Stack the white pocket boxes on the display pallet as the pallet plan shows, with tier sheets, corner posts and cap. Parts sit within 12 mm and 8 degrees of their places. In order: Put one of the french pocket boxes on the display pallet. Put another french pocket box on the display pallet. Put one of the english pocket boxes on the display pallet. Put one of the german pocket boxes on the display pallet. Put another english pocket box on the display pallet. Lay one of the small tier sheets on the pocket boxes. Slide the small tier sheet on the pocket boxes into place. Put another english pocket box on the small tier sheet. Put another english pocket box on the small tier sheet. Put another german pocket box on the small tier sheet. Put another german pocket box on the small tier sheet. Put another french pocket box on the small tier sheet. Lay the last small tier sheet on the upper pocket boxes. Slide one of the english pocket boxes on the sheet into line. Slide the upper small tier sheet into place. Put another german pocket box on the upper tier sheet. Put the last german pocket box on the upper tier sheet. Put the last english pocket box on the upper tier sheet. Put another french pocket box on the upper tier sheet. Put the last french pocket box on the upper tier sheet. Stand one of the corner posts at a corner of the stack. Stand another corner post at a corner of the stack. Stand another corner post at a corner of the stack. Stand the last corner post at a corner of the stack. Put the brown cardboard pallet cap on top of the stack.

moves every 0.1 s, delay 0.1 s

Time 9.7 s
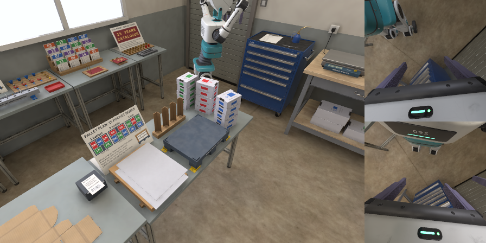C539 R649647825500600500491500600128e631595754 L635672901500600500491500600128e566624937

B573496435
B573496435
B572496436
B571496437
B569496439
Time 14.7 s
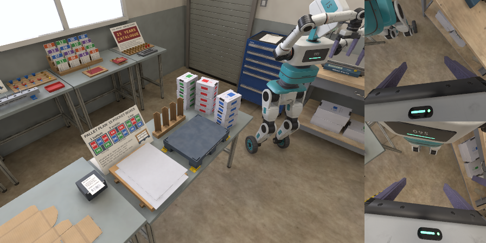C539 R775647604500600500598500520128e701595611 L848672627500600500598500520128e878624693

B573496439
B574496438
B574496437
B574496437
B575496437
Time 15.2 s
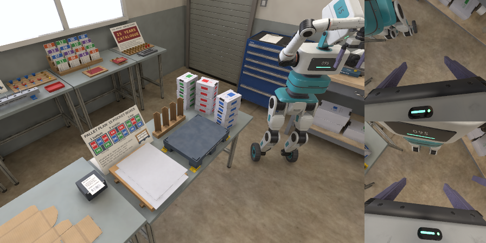C539 R758647556500600500600500494128e691595584 L835672558500600500600500494128e882624622

B575495436
B575495436
B575496436
B575496437
B574496438
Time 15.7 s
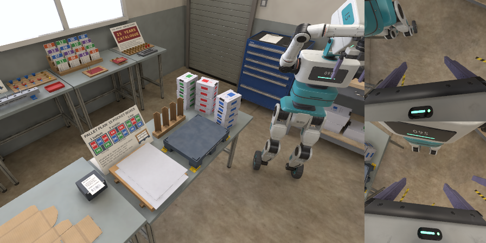C539 R732647516500600500595500470128e673595560 L807672500500600500595500470128e868624550

B573496438
B572496438
B571496439
B570496441
B569496442
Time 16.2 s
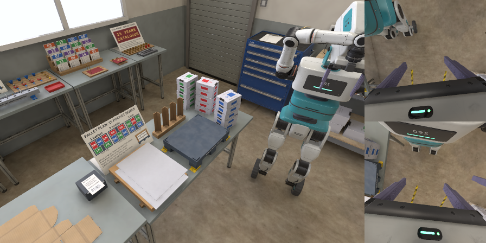C539 R702647487500600500587500450128e652595541 L772672455500600500587500450128e838624485

B567496444
B565497445
R500500501 B563497446
B561497448
B559497450
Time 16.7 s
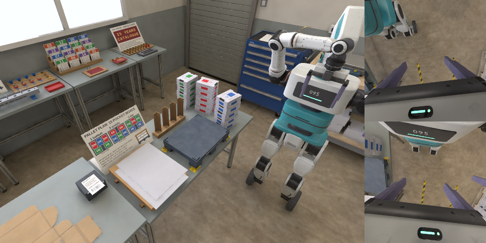C539 R662647464500600500573500431128e628595529 L723672416500600500573500431128e798624434

B557498452
B554498454
B552498456
B549498458
B546498461
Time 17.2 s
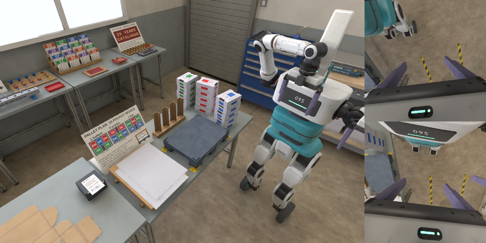C539 R629647453500600500559500419128e607595523 L680672395500600500559500419128e757624398

B543499463
B541499466
B538499468
B534499471
B530499474
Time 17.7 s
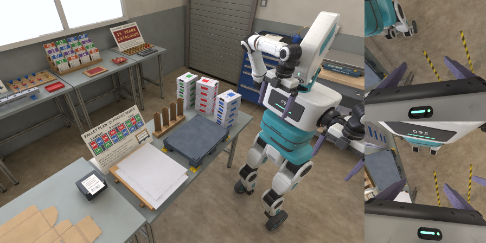C539 R603647448500600500548500412128e590595521 L646672385500600500548500412128e721624377

B527500477
L501500500 B524500480
B521500483
R501500500 L501500500 B517499486
R501500500 B513500488
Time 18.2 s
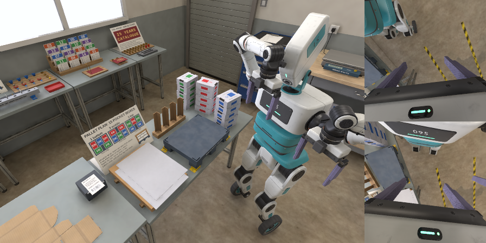C539 R589647447500600500541500409128e580595521 L627672380500600500541500409128e698624366

B510500491
B506500495
hold
hold
hold
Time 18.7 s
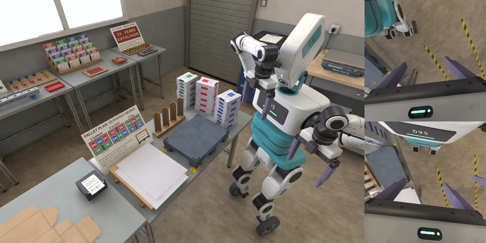C539 R584647447500600500539500408128e577595521 L620672380500600500539500408128e691624363

hold
hold
hold
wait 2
L501503503502500499500
L504508509507500497500
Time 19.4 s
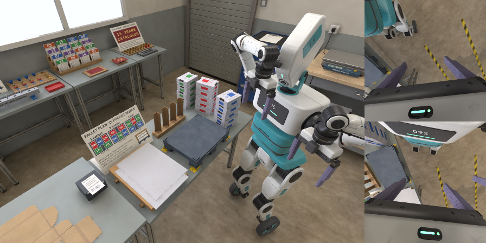C539 R584647447500600500539500408128e577595521 L621672380500600500539500408128e691625363

L507514516512499494500e498505496
L510517523516499492500e497505496
L513518530521498489500e497508494
L516517537526497487500e496511493
L517513543530496486500e496514492
